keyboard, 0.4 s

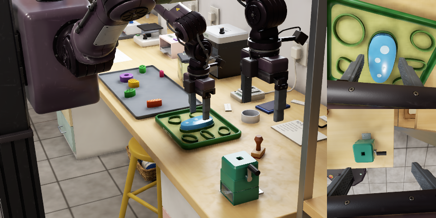R 198 450 1050, 0 100 0, 42 0 -91, 110. L 86 657 1502, 0 100 0, 51 0 -86, 63. Base. Camera 713, -2 39 92, 100 4 0

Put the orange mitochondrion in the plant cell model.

L> a10 r6 w13 x25
